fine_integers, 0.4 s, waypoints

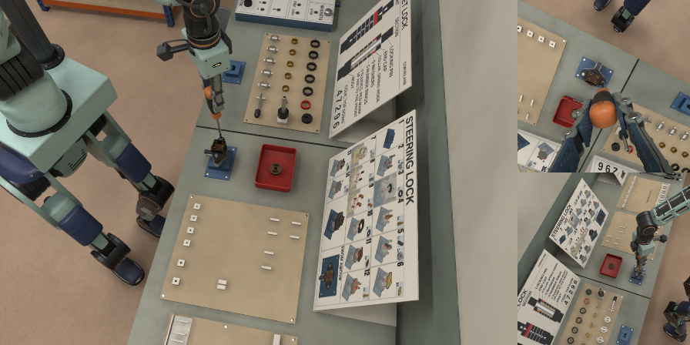R 371 226 1044, 0 1 -100, -87 50 1, 31. Base. Camera 762 -244 1768, -24 42 -87, 87 50 0
37096,22571,104427,-15677,27194,200,3088,0,0,0

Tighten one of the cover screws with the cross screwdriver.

37269,22671,104027,-1463,31415,66,2152,0,23,0
